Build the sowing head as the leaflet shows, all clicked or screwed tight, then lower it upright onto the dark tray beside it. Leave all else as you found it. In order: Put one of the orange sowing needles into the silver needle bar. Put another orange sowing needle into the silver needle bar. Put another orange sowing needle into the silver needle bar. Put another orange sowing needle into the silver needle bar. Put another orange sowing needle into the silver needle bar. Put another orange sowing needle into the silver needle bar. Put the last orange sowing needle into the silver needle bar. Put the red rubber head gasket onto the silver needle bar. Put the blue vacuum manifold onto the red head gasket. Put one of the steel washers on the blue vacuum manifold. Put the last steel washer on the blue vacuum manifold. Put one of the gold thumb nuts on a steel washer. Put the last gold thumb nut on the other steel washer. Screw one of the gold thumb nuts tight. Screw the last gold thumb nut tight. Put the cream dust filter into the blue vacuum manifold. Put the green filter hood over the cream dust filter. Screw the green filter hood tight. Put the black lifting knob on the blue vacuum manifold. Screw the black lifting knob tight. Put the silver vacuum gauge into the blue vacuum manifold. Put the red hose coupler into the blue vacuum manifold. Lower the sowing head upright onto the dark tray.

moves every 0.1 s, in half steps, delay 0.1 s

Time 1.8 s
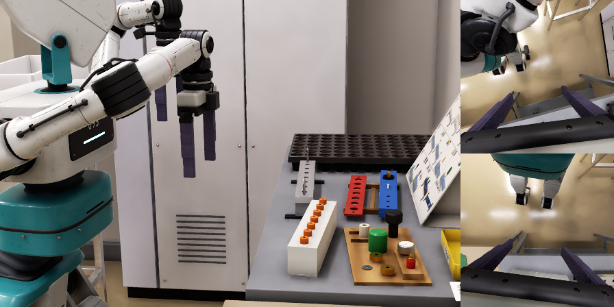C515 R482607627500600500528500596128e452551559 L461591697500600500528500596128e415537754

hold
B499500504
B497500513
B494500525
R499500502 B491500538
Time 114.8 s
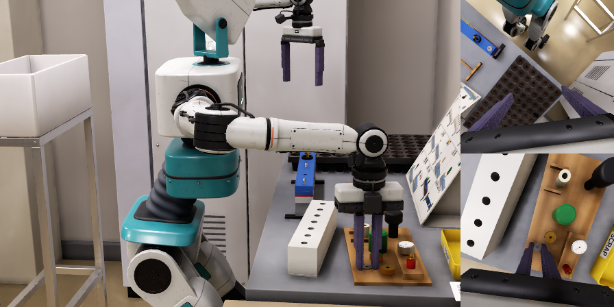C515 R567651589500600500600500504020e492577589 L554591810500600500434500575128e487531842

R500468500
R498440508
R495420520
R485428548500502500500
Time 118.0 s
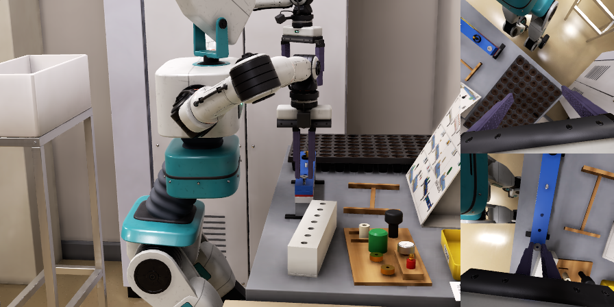C515 R543628671500600500599500488020e512554602 L554591810500600500434500575128e487531842

R500518500
R500516500
hold
R500502500
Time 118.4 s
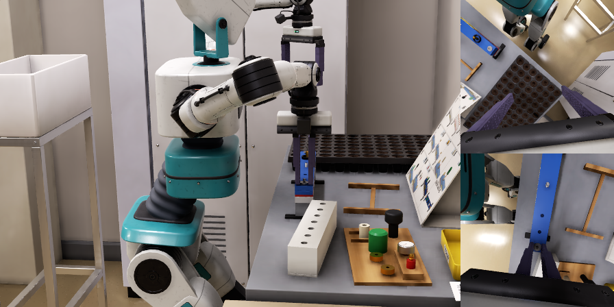C515 R543631671500600500599500488020e513556602 L554591810500600500434500575128e487531842

hold
hold
R500500500500502500512
hold
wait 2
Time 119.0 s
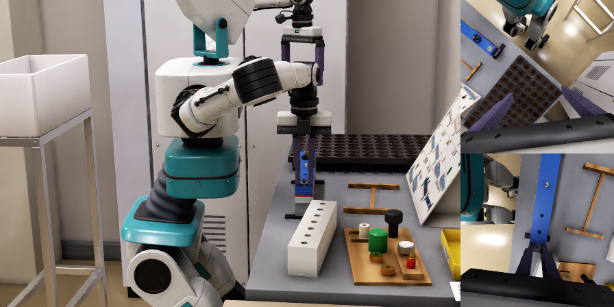C515 R543631671500600500599500487028e513556602 L554591810500600500434500575128e487531842

hold
hold
R498498499
R497492496
R497490496500500500481
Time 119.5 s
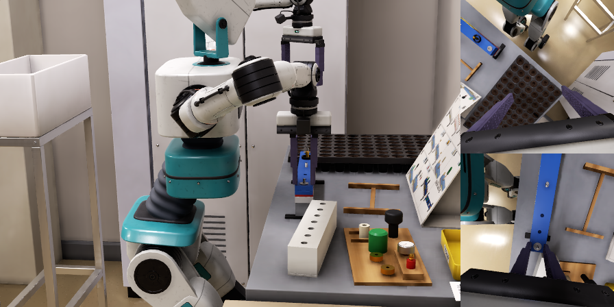C515 R542630670500600500599500487032e512556602 L554591810500600500434500575128e487531842

R499494497
hold
hold
hold
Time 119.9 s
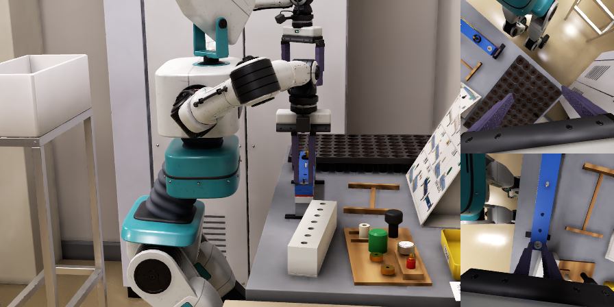C515 R542629670500600500599500487013e512556602 L554591810500600500434500575128e487531842

hold
R499504502
R499510502
R503510499
R505506498
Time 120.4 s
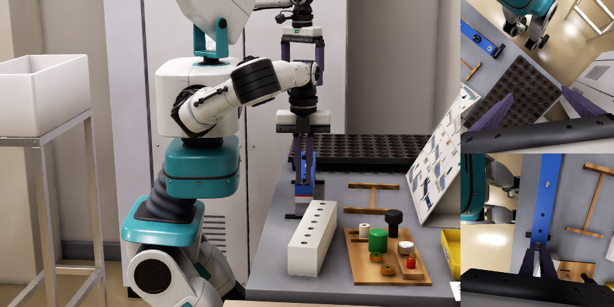C515 R542630670500600500599500487013e512556602 L554591810500600500434500575128e487531842

R506504501
R505504507
R504504506
R496504498
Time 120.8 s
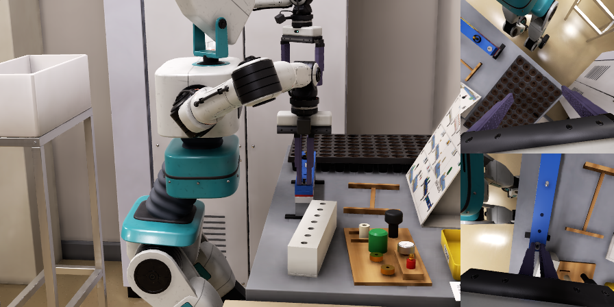C515 R543630671500600500599500487013e513556602 L554591810500600500434500575128e487531842

R492500494
R494494495
R498484499
R500472500e492486503
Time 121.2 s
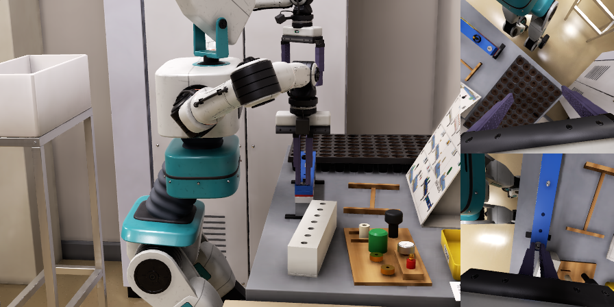C515 R542629670500600500599500487013e512556602 L554591810500600500434500575128e487531842

R503456495e485482499
R508440484e480486495
R516450463500498500526e473500487
R527478437
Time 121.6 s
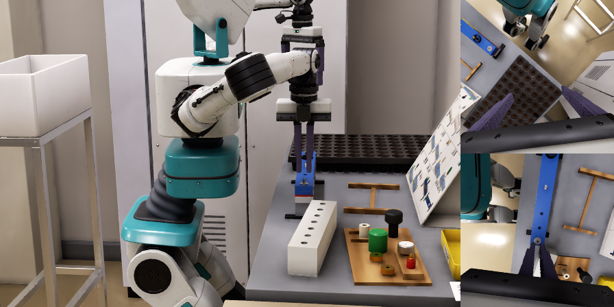C515 R543619668500600500599500487013e507554600 L554591810500600500434500575128e487531842

R536506415
R541526400
R544536394
R545536393
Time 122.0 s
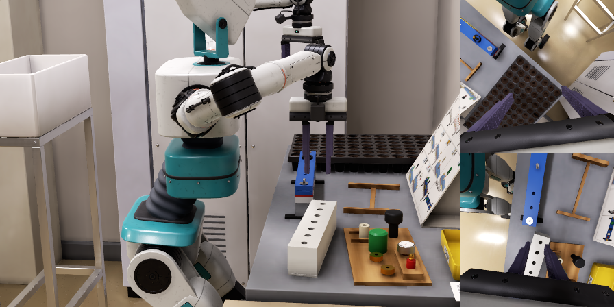C515 R551621648500600501599500488039e499564593 L554591810500600500434500575128e487531842

R546536394498502499500e474532485
R546536394e480522490
R546536394e489516495
R547536392
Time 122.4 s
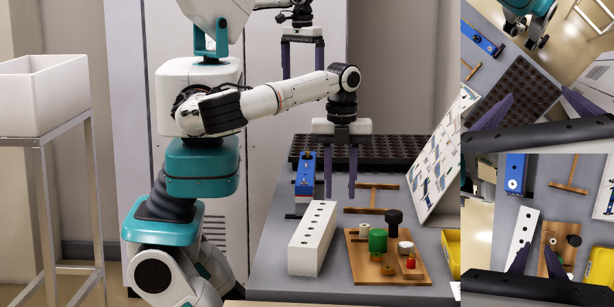C515 R561629625499600501599501487039e495570591 L554591810500600500434500575128e487531843

R546536395
R542534402
R534526423
R524516447
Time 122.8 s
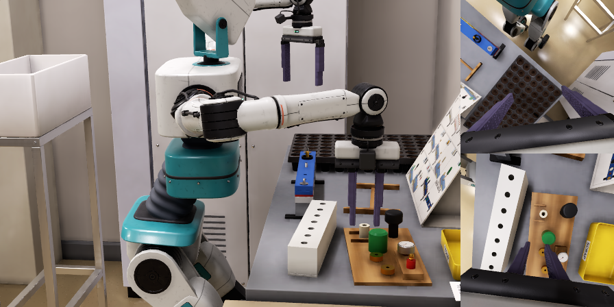C515 R570636603499600501599501487039e497572591 L554591810500600500434500575128e487531842

R514508471
R507504490
hold
hold
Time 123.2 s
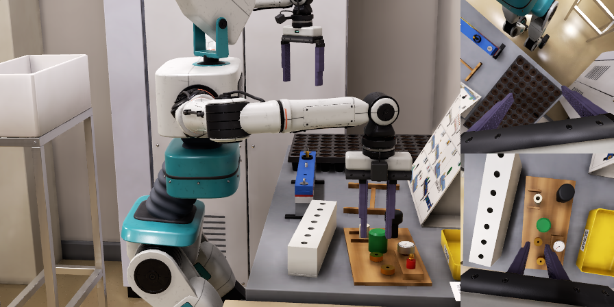C515 R573638598500600500599500487039e498572591 L554591810500600500434500575128e487531842

hold
hold
hold
hold
R500512500
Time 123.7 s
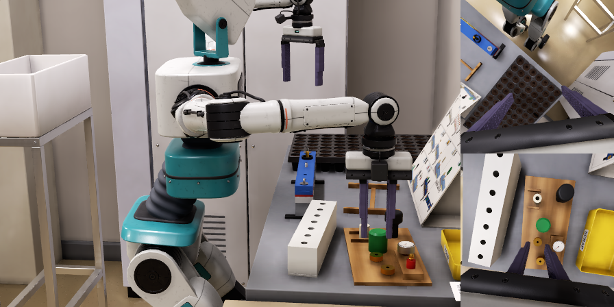C515 R573638598500600500599500487039e498572591 L554591810500600500434500575128e487531842

R500528500
R501548498
R501558498
R500546500
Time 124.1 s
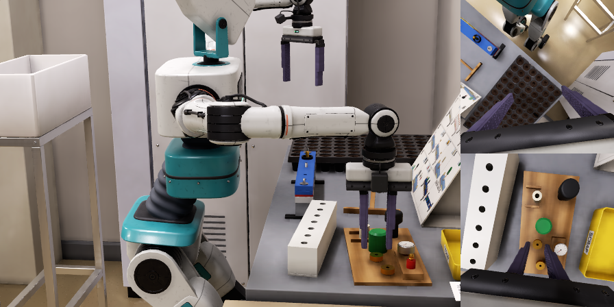C515 R573647598500600500599500487039e499574591 L554591810500600500434500575128e487531842

R500528500e502498501
R500512500
hold
hold
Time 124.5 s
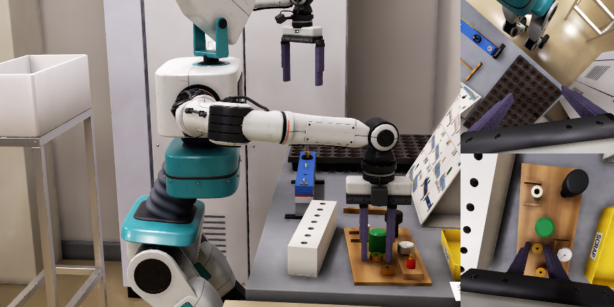C515 R573651598500600500599500487039e499574591 L554591810500600500434500575128e487531842

R500500500500500500462
hold
hold
hold
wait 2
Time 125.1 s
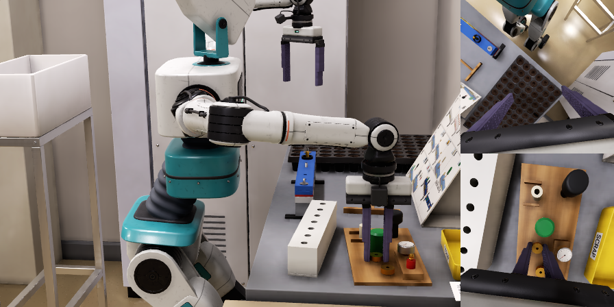C515 R573651598500600500599500487027e499574591 L554591810500600500434500575128e487531842

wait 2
R500484500
R499464502
R498434508
R497414519
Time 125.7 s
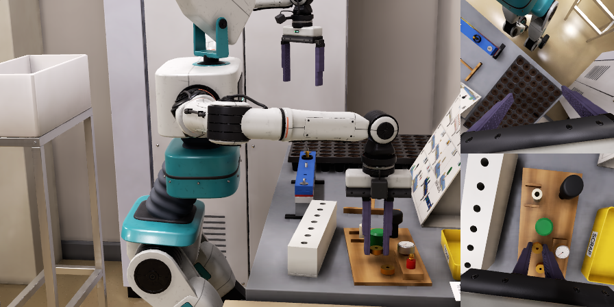C515 R573643599500600500599500487027e498573591 L554591810500600500434500575128e487531842

R493422550
R488444586
R486466609e512476508
R482480621
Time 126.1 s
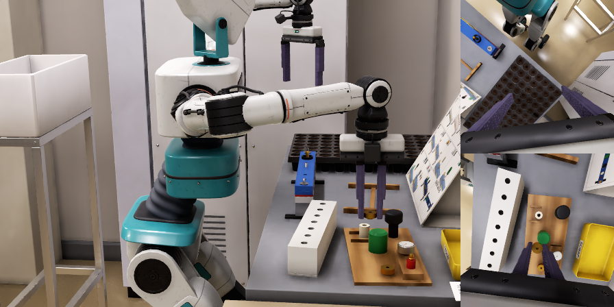C515 R571630615500600499599499487027e499568592 L554591810500600500434500575128e487531842

R482486625
R482488625
R482486625e542464528
R482486625e549458536
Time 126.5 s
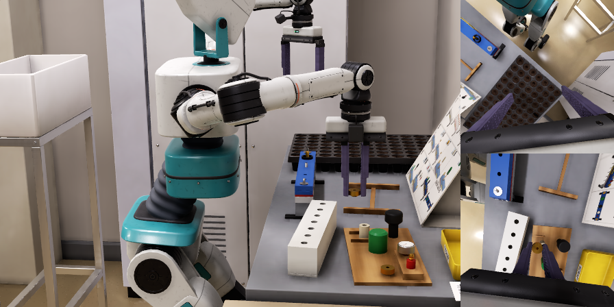C515 R567626643500600499599500487027e507562597 L554591810500600500434500575128e487531842

R481484627e555458543
R483486628e559458552
R484486626e562460560
R483486628e562460569
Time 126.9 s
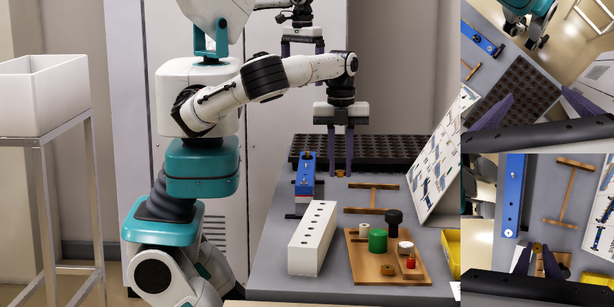C515 R563623670500600499599500487027e520552609 L554591810500600500434500575128e487531842

R481486627e559460579
R481486627e555464588
R483486628e551466595
R485486629e546470601
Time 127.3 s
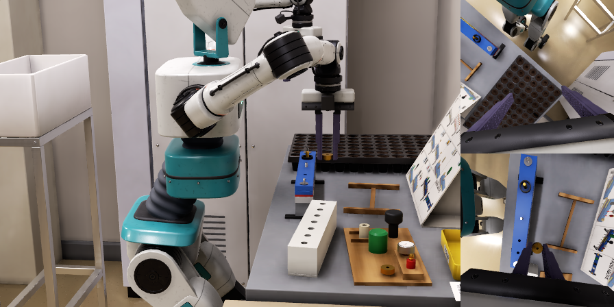C515 R558620697500600499599500487027e532544628 L554591810500600500434500575128e487531842

R485484629e539474606
R483486628e530480609
R483486628e522486612
R484488622e516492611
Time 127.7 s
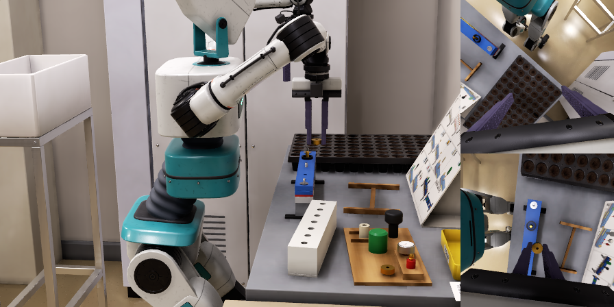C515 R554617725500600499599500487027e539539653 L554591810500600500434500575128e487531842

R487506603e512502593
R490526578
R496536545
R500534518
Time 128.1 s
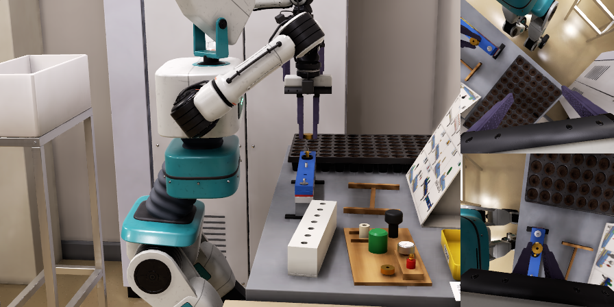C515 R552621742500600499599500487027e541540669 L554591810500600500434500575128e487531842

R501522503
hold
hold
hold
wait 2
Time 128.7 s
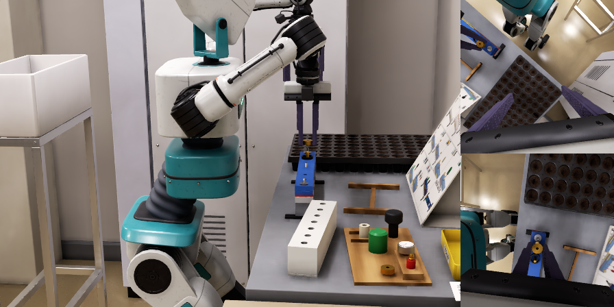C515 R552624742500600500599500487027e542542669 L554591810500600500434500575128e487531842

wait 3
R502502514
R504508524
R503516521
R501520512
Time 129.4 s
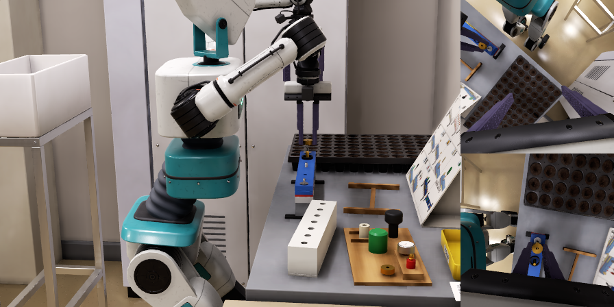C515 R552625745500600500599500487027e543543673 L554591810500600500434500575128e487531842

R501520503
R500518500
R500512500
hold
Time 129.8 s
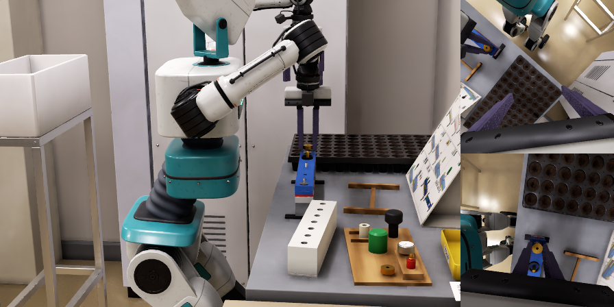C515 R553629746500600500599500487027e544544673 L554591810500600500434500575128e487531842

hold
R500500500499500502510
hold
R500500500500500500500
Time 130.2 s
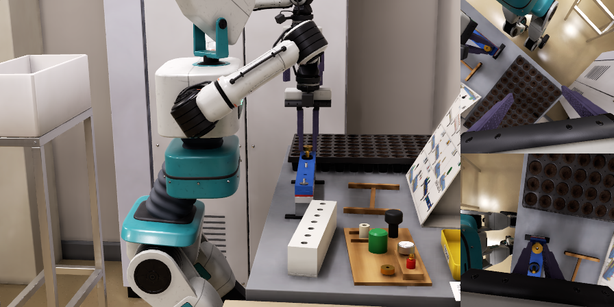C515 R553629746500600500599500487027e544545674 L554591810500600500434500575128e487531842

hold
hold
hold
R500494500
R500482500
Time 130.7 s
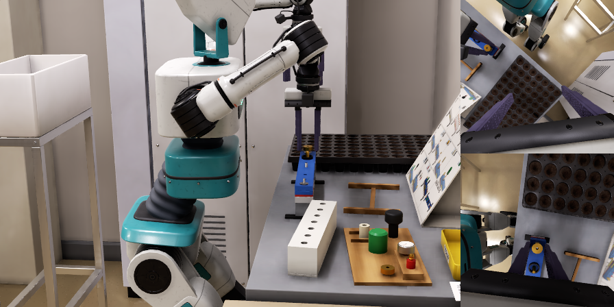C515 R553629746500600500599500487037e544544674 L554591810500600500434500575128e487531842

R500462500
R500442500
R500440500
R500454500
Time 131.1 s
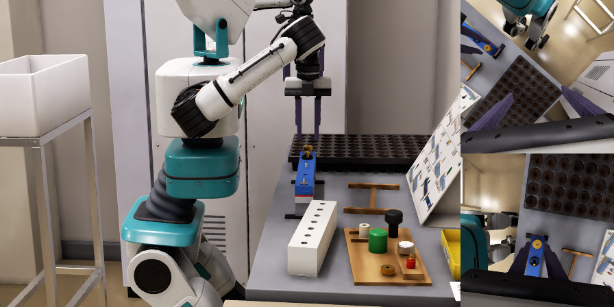C515 R553618746500600500599500487037e541541672 L554591810500600500434500575128e487531842

R500474500
R500490500
hold
hold
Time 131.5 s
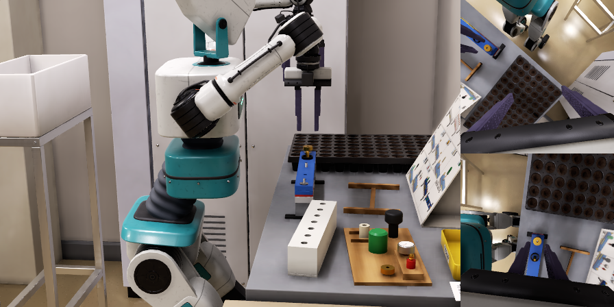C515 R553614746500600500599500487037e541540672 L554591810500600500434500575128e487531842

L494498499500478500500
R500500500 L487496500500454500500
L479496503500430500500e477494497
L473494504500410500500e476502504
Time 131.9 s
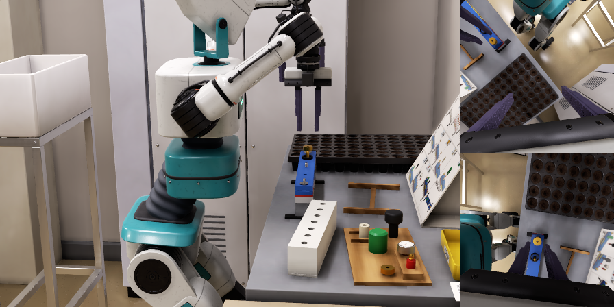C515 R553614746500600500599500487037e541540672 L552590810500600500414500551128e483530841

L471494504500402500500e472504502
L470494503500400500500e473504500
L470494503499400502500e474508503
L470494503499400502500e475508505
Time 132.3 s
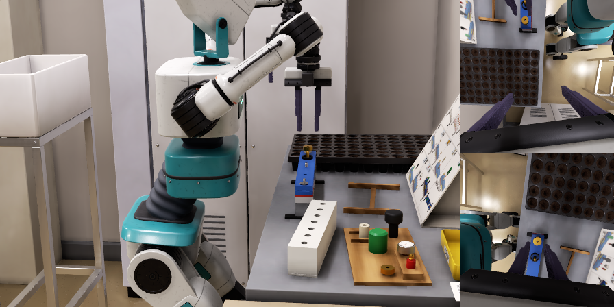C515 R553614746500600500599500487037e541540672 L545589811500600500403500477128e477531842

L471494504500400500500e473506500
L472494502500404500500e472504497
L477496502499420502500e477502497
L483498503499444502500e489506504
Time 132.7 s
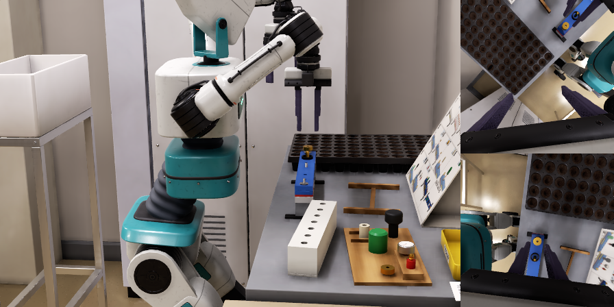C515 R553614746500600500599500487037e541540672 L539588811500600500440500420128e471532842

L492500503500470500500e496508507
hold
hold
hold
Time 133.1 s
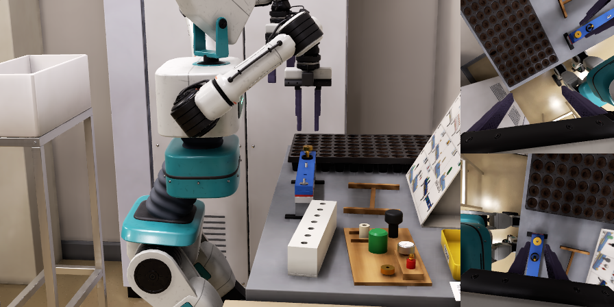C515 R553614746500600500599500487037e541540672 L538588812500600500452500413128e471533843

hold
L499500502
L499500506498498499500
L499500511495496497500
L500502513493494496500
L498504517492492498500
